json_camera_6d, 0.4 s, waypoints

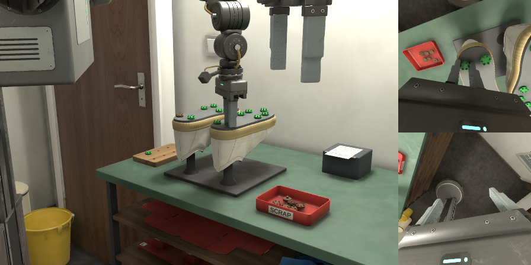R 119 -85 558, 2 96 27, 13 26 -96, 110. L 87 -31 1230, 2 96 27, -33 -25 91, 21. Camera 508, -2 -96 -26
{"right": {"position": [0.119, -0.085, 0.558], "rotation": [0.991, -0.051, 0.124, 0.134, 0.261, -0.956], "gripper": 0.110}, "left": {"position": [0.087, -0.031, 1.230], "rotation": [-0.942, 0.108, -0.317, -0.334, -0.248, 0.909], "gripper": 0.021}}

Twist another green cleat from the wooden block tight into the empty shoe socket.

{"right": {"position": [0.119, -0.085, 0.559], "rotation": [0.991, -0.051, 0.124, 0.133, 0.260, -0.956], "gripper": 0.110}, "left": {"position": [0.087, -0.030, 1.230], "rotation": [-0.891, -0.102, 0.442, 0.453, -0.246, 0.857], "gripper": 0.000}}
